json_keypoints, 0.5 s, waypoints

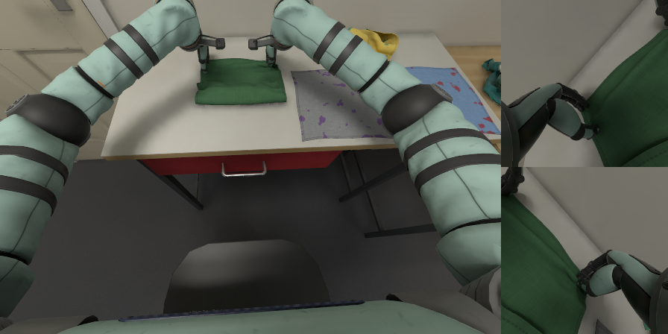R 701 -100 862, 3 0 -100, 100 0 3, 0, tips 12 40 102, 18 45 105, 2 44 104. L 702 97 862, 2 0 -100, -100 0 -2, 35, tips 13 -17 104, 18 -63 105, 3 -66 105. Base. Head -3 52. Camera 188 -4 1243, 41 -4 -91, -6 -100 1
{"right": {"points": [697.6, -99.7, 981.9, 690.7, -99.5, 861.7, 710.7, -99.5, 862.2], "thumb": [12.3, 39.7, 101.9], "index": [17.8, 45.4, 104.8], "middle": [1.7, 43.9, 104.1]}, "left": {"points": [700.1, 97.7, 982.4, 674.7, 97.4, 862.0, 729.4, 97.3, 862.9], "thumb": [12.7, -16.8, 103.9], "index": [17.5, -62.6, 104.8], "middle": [3.3, -65.5, 104.8]}, "base": [0.0, 0.0, 0.000], "head": [-0.058, 0.902]}

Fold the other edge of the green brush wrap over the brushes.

{"right": {"points": [698.4, -98.7, 978.5, 690.8, -98.9, 858.4, 710.8, -98.8, 858.8], "thumb": [17.8, 65.5, 85.7], "index": [16.1, 23.5, 92.7], "middle": [3.9, 35.4, 99.1]}, "left": {"points": [697.5, 97.7, 978.4, 686.0, 97.5, 858.1, 714.1, 97.5, 858.7], "thumb": [13.3, -31.5, 102.3], "index": [17.5, -51.4, 104.0], "middle": [3.3, -54.9, 104.0]}, "base": [0.2, 0.0, 0.000]}
